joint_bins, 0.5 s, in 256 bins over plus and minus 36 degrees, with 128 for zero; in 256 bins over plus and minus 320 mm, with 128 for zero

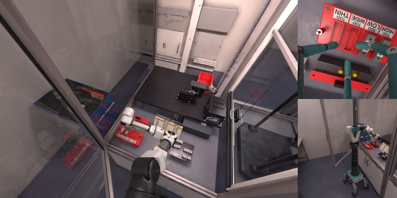R joints -31 43 36 113 52 -101 17, 245 -623 173, 0 -1 -100, 91 -42 0, 43, tips 0 -30 199, 23 14 199, -23 14 199. Torso joints 491. Base. Head -80 49. Camera -14 -90 1293, 11 -64 -76, -99 -17 0

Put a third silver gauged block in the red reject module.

78 72 177 163 125 132 167 62 128 128 128 128 128 128 128 128 128 128 128 128 128 128 128
